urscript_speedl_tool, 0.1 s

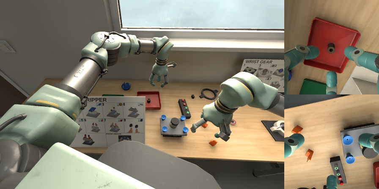R 272 463 216, 0 100 0, -72 0 69, 89, tips 0 -53 146, 46 26 147, -45 27 147. L 102 492 525, 0 100 0, 75 0 -66, 44, tips 0 30 147, 26 -15 147, -26 -15 147. Base. Head 21 49. Camera 1522, 0 75 66, 100 0 0

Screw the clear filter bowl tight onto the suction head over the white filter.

halt
